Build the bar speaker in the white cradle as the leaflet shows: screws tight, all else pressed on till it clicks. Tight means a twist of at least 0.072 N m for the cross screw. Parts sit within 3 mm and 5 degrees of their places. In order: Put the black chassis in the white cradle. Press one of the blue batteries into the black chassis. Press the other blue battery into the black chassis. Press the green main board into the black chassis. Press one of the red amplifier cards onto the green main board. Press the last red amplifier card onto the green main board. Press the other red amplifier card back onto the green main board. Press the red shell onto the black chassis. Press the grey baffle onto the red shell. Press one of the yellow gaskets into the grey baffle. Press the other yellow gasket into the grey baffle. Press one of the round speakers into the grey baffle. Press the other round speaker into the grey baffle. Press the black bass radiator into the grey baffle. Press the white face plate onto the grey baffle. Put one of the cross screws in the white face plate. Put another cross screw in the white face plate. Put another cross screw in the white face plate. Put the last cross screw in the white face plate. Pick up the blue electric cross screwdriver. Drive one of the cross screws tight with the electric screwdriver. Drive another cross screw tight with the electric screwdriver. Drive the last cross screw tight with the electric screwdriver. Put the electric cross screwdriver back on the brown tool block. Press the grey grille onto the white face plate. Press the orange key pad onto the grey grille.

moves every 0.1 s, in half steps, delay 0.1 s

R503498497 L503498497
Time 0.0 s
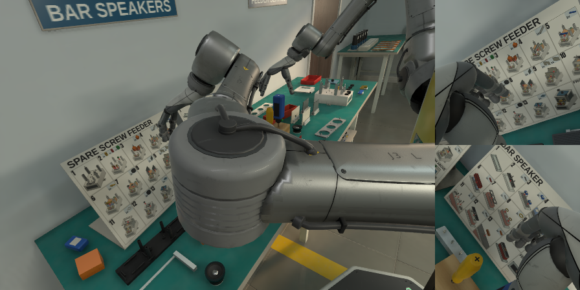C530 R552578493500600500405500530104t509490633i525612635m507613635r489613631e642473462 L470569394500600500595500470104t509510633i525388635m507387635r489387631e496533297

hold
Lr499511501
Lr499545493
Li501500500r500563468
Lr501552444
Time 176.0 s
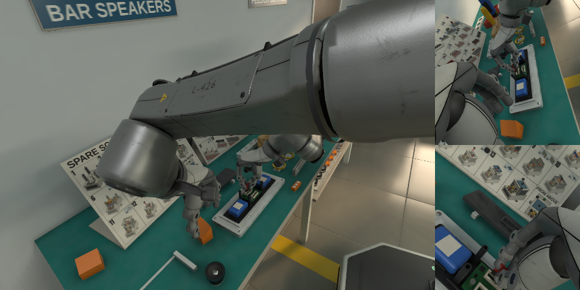C530 R509626403492600500410493544000t517544634i526560635m507559635r489547560e593570463 L481586336500600500470500405066t512490634i526408635m507408635r489456571e542504275

R504502501500492500500t494514495
R503500500500494500500t494514495
R503500500t494514495
R503498500500498500500t494514495
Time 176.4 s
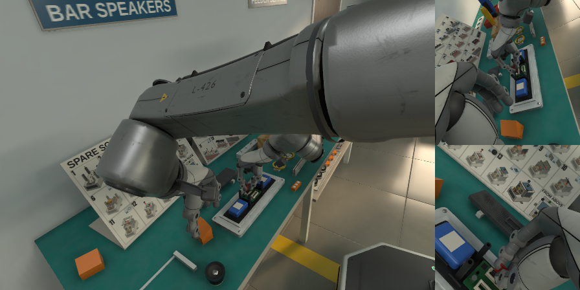C530 R510627403492600499408493539000t517544634i526560635m507559635r489547560e593570464 L481586336500600500470500405066t512490634i526408635m507408635r489456571e542504275

Rt494514495
Rt494514495
Rt494514495
Rt494514494
R502498501500502500500t494514494
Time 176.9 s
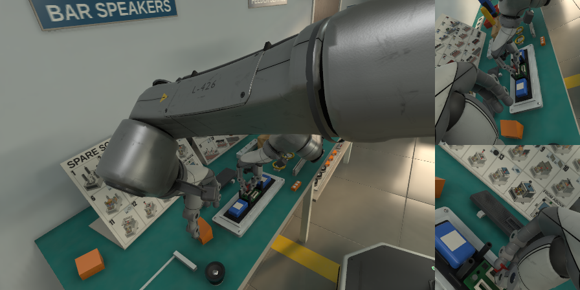C530 R510627403492600499408493539000t517544634i526560635m507559635r489547560e593570464 L481586336500600500470500405066t512490634i526408635m507408635r489456571e542504275

Rt494514495
R502500501499502502500t494514495
Rt494514495e497496497
R504500501t494514495
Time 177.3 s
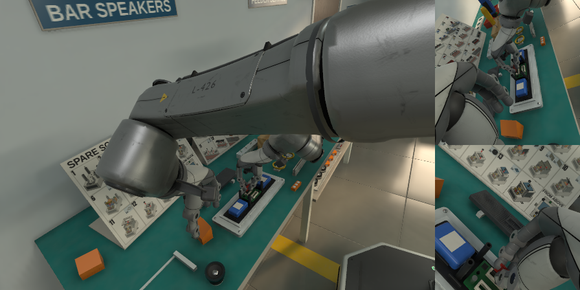C530 R509627403492600499409493540000t517544634i526560635m507559635r489547560e593570464 L481586335500600500470500405066t512490634i526408635m507408635r489456571e542504275

R504500501t494514495
Rt494514494
R502500501t494514494
R503502500t494514494
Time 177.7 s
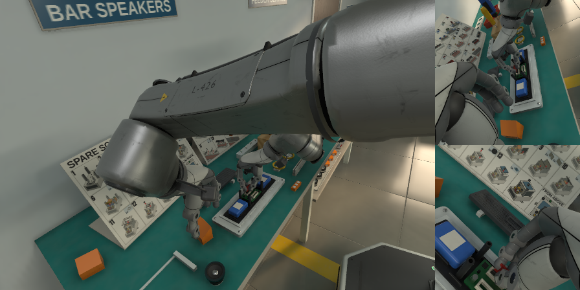C530 R510627404492600499409493540000t517544634i526560635m507559635r489547560e593570464 L481586336500600500470500405066t512490634i526408635m507408635r489456571e542504275

R503502500t494514495
Rt494514495
Rt494514495
Rt494514495
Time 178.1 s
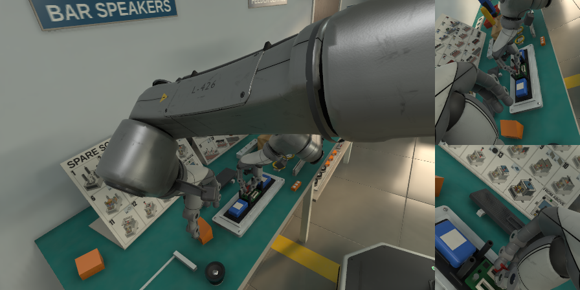C530 R510628403492600499409493540000t517544634i526560635m507559635r489547560e593570464 L481586336500600500470500405066t512490634i526408635m507408635r489456571e542504275

Rt494514495
Rt494514495
R502502501t494514494
R502504501t494514494
R503504500t494514495m500495498
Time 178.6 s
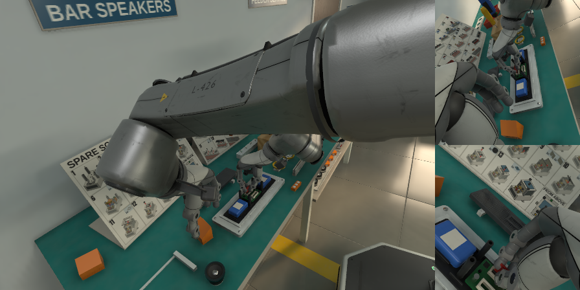C530 R509628403492600499409493540000t517544634i526560635m507559634r489547560e593571463 L481586335500600500470500405066t512490634i526408635m507408635r489456571e542504275

R503504500t494516494i499493498m499494497
R502506501t495518493i498492497m499493497
R502508501t495520491i498491496m499492496
R503510500t495520491
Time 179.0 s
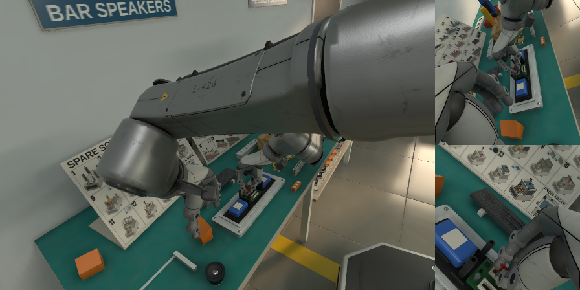C530 R509629403492600499409493540000t517544634i526559635m506558634r489547560e593571463 L481586335500600500470500405066t512490634i526408635m507408635r489456571e541504275

Rt495520491i498492497
Rt495520492
Rt494520492
Rt494520492i498491497
Rt494520492
Rt494520492
R504510501t494520492
Rt494520492
R503512500t494520492
